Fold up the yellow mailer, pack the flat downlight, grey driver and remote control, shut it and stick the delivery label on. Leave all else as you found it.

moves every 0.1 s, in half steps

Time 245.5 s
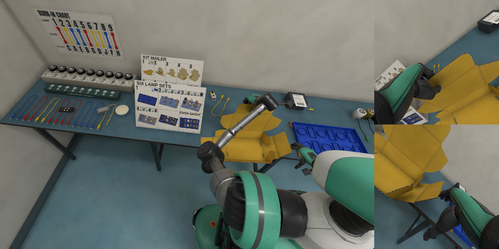C554 R656716355496596528489472595096t515488623i521606624m504606625r487607621l472605602e723649266 L594675403500600505494505400000t515455623i521444625m505442622r487443621l472442609e532671333

R459478507506496499500e493518521
R459478509506496499500
R458478505504498501500
R460478501504500501500
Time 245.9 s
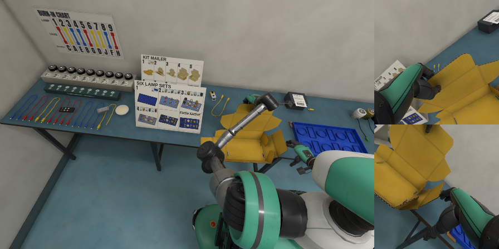C554 R648711356496595531486469594096t515488623i521606624m504606625r487607621l472605602e721653270 L594675403500600505494505400000t515456623i521444625m505442622r487443621l472442609e532671333

R462480501504500501500
R460482501506500501500
R458488499
R455494498504500500500
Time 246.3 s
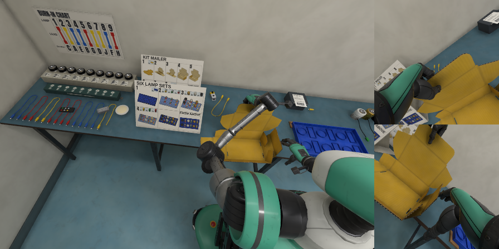C554 R639708356495594534487465593096t515488623i521606624m504606625r487607621l472605602e718659274 L594675403500600505494505400000t516456623i521444625m505442622r487443621l472442609e532671333

R455496498504498500500
R457496497504500501500
R466502498506500501500
R471506498
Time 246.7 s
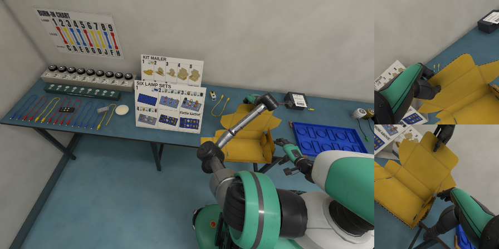C554 R631707356495593537487462592096t515488623i521606624m504606625r487607621l472605602e713666277 L594675403500600505494505400000t516456623i521444625m505442622r487443621l472442609e532671333

R472508500504500501500
R474506499504500501500
hold
Ri501499500
